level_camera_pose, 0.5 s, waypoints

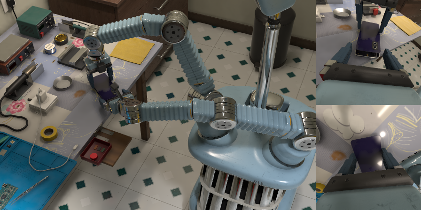R -291 1269 1406, 0 100 0, 87 0 49, 75. L -235 1272 1305, -44 42 79, 87 0 49, 92. Camera 1998, -3 71 70, 100 4 0
R427817601500600500587500549075 L441818576456542579587500549092

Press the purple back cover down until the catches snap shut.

R429819599500600500587500549065 L441819577456542579588500548085
